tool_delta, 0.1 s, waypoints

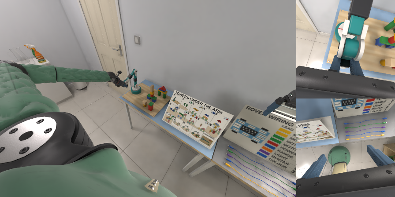R 572 356 239, 0 100 0, 84 0 -55, 110. L -233 618 818, 38 79 47, 78 0 -63, 22. Base. Head 33 44. Camera 1513, 0 70 72, 100 0 0

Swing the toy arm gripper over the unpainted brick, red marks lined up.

R501500501 L486499452500511500487 B500500500 E497501
